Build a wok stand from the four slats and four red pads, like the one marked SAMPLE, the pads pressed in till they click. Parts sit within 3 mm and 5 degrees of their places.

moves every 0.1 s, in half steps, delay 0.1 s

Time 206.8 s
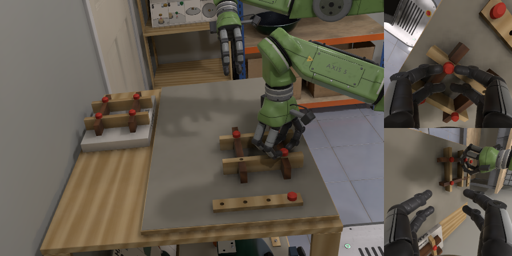C531 R514602499502570429501429430057t518463646i518537646m482537647r482463647e584569516 L536635440500600500422500437018t518517631i518484631m482488630r482512630e606586410

Lt500503500i500497500m500496500r500504500
L502498500t500505500i500494500m500492500r500508500
L500490498t500506501i500493500m500490501r500510501
L500480498t500494500i500504500m500503501r500497501
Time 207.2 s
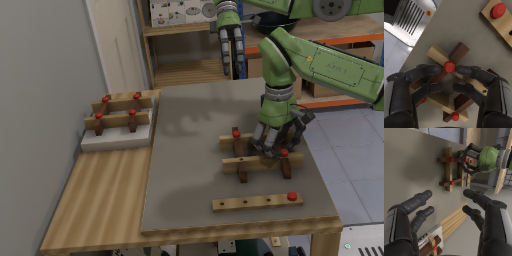C531 R514602499502570429501429430057t518463646i518537646m482537647r482463647e584569516 L536634440500600500422500437026t518522631i518479631m482482630r482518630e606586410

L500480498t500491500i500505500m500504501r500496501
L502484498m500505500r500495500
Lt500495500i500505500m500505500r500495500
L502500498i500505500m500505500r500495500
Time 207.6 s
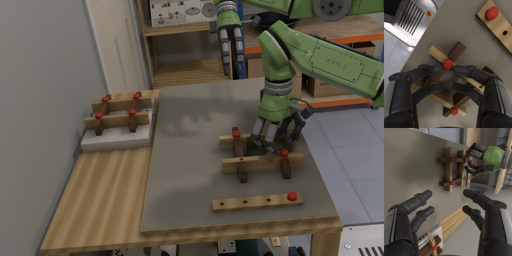C531 R514602499502570429501429430057t518463646i518537646m482537647r482463647e584569516 L536631440500600500422500437014t518514631i518484631m482485631r482515631e605585411

L502510498i500505500m500505500r500495500
L502518500t500497500i500505500m500505500r500495500
L502522500t500496500i500505500m500505500r500495500
L502522498t500501500i500501500m500505500r500495500
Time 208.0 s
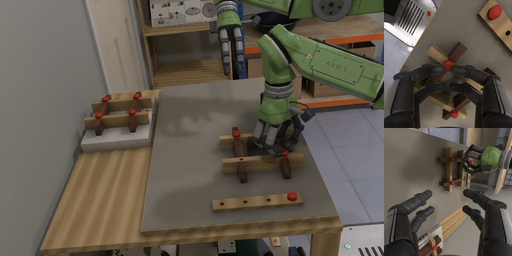C531 R514602499502570429501429430057t518463646i518537646m482537647r482463647e584569516 L535633440500600499422500437008t518511631i518488631m482490631r482510631e605586410

Lt500499499i500505498m500504498r500496498
L504520499t500497498i500507497m500504496r500496496
Li500506499
Lm500503498r500497498
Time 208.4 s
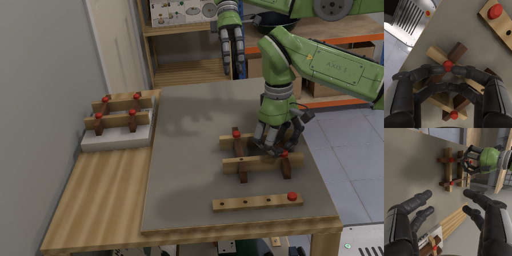C531 R515602499502570429501429430057t518463646i518537646m482537647r482463647e584569516 L535634440500600499422499437009t518512628i518487628m482494629r482506629e605586411

hold
L502506498
L502492498
L502474488500502500500
L502458471500506500500t500499500i500504499m500502499r500498499
